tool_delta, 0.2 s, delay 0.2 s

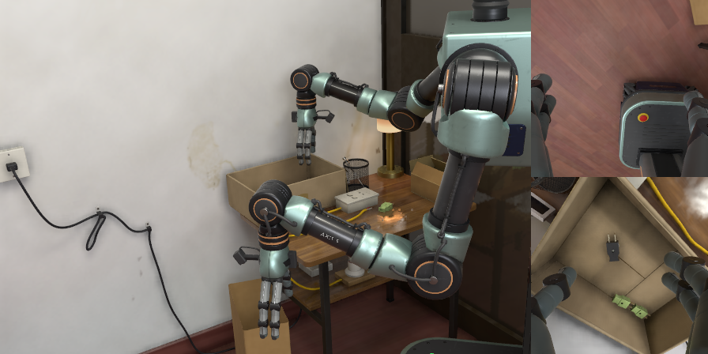R 84 620 1800, -1 100 1, -28 0 -96, 88, tips 0 -53 146, 12 52 147, -12 52 147. L -26 695 1075, 0 100 0, 29 0 96, 126, tips 0 75 145, 12 -74 147, -12 -74 147. Camera 781, -3 36 93, 100 8 0

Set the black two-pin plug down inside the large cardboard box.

R501500495500500500538t500479500i500522499m500523499 L500500500500500500500
